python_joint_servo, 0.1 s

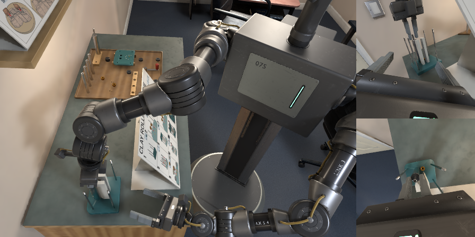R joints 104 -18 121 76 56 17 78, 649 -348 162, 13 -14 -98, -76 -65 0, 20. L joints 58 5 -98 63 18 17 -144, 600 -182 121, 29 -96 0, -83 -25 -50, 110. Torso joints 774. Base. Camera 808 41 920, -56 -31 -77, -56 83 7
right.servo_j([1.813, -0.319, 2.104, 1.327, 0.981, 0.293, 1.357])
right.gripper.move(0.020)
left.servo_j([1.006, 0.082, -1.716, 1.094, 0.314, 0.294, -2.521])
left.gripper.move(0.110)
torso.move(0.774)
base.move(0.000, 0.000, 0.000)

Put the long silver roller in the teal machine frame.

right.servo_j([1.842, -0.320, 2.094, 1.342, 1.006, 0.309, 1.343])
left.servo_j([1.006, 0.083, -1.716, 1.095, 0.315, 0.293, -2.522])
